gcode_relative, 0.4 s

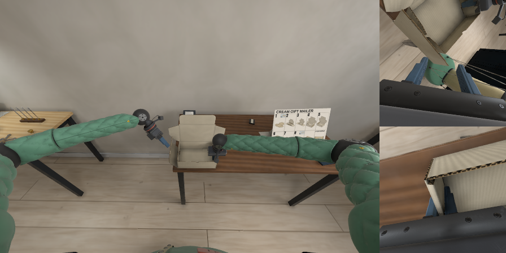R 655 -172 31, 13 0 -99, 0 100 0, 8. L 644 146 194, -20 -54 -82, -72 -48 50, 61. Base. Head 0 41. Camera 148 1 777, 75 0 -67, 0 -100 0

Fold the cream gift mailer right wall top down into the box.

T1 G91 G1 X0.0 Y0.3 Z0.0 A0.0 B0.0 C0.0 S5.8
T2 G91 G1 X1.1 Y12.5 Z-15.8 A-7.6 B7.3 C11.1 S67.7
